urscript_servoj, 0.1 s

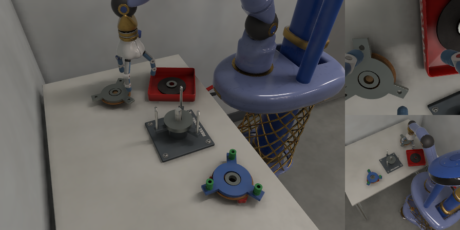R joints -16 29 -26 98 14 57 -134, 526 -34 85, -1 0 -100, -48 88 0, 115, tips 0 -66 147, 57 33 147, -57 33 147. Torso joints 498. Camera 673 758 647, -25 -68 -69, -94 35 -1
servoj([-0.2749, 0.5045, -0.4542, 1.7147, 0.2500, 0.9910, -2.3409])
rq_move(48)
set_thumb([0.000, -0.066, 0.147])
set_index([0.057, 0.033, 0.147])
set_middle([-0.057, 0.033, 0.147])
set_torso([0.498])

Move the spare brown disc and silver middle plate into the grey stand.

servoj([-0.2093, 0.6277, -0.4139, 1.5080, 0.2778, 1.0658, -2.3668])
rq_move(47)
